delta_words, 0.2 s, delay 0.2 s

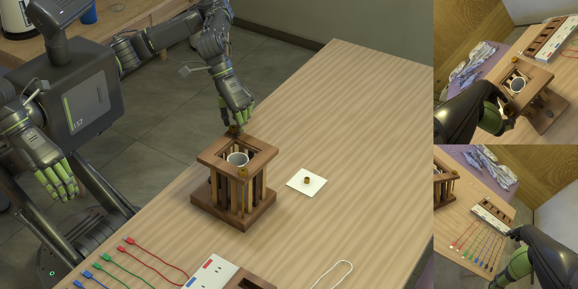R -378 821 880, 0 100 0, 80 0 -60, 96, tips 15 -12 123, 21 106 124, 4 106 125, -13 107 122, -28 104 102. L 17 912 1176, 0 100 1, -61 -1 79, 20, tips 15 -22 124, 15 -72 126, 6 -43 74, -10 -40 66, -21 -39 59. Base. Camera 1128, -2 64 77, 100 3 0

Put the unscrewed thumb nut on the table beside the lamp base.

R right 0 L right 0 tipnear 1 cw 45 tipleft 1 close 1t500500500i500500500m500500500r500499500l500500500 B500500500
